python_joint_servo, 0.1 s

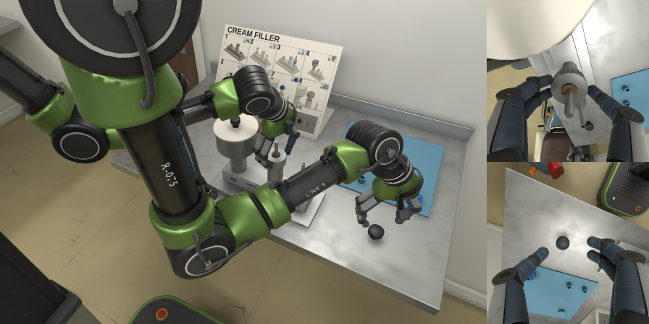R joints 36 -4 108 -20 -69 -149, 399 -496 124, 0 0 -100, -41 91 0, 58, tips 0 -38 146, 12 37 146, -12 37 146. L joints -54 21 83 -18 -69 -152, 445 -217 160, -1 1 -100, 90 -44 -2, 51, tips 0 38 145, 12 -30 147, -12 -29 147. Torso joints 816. Base. Camera -114 -448 754, 61 35 -71, 47 -88 -4
right.servo_j([0.629, -0.062, 1.879, -0.347, -1.207, -2.599])
right.gripper.move(0.058)
right.move_thumb(0.000, -0.038, 0.146)
right.move_index(0.012, 0.037, 0.146)
right.move_middle(-0.012, 0.037, 0.146)
left.servo_j([-0.934, 0.358, 1.453, -0.321, -1.205, -2.647])
left.gripper.move(0.051)
left.move_thumb(0.000, 0.038, 0.145)
left.move_index(0.012, -0.030, 0.147)
left.move_middle(-0.012, -0.029, 0.147)
torso.move(0.816)
base.move(0.000, 0.000, 0.000)

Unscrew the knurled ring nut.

right.servo_j([0.630, -0.061, 1.878, -0.346, -1.206, -2.600])
left.servo_j([-0.942, 0.357, 1.455, -0.374, -1.219, -2.558])
left.gripper.move(0.042)
left.move_thumb(0.000, 0.030, 0.144)
left.move_index(0.012, -0.027, 0.146)
left.move_middle(-0.012, -0.025, 0.146)
base.move(0.000, 0.000, 0.001)
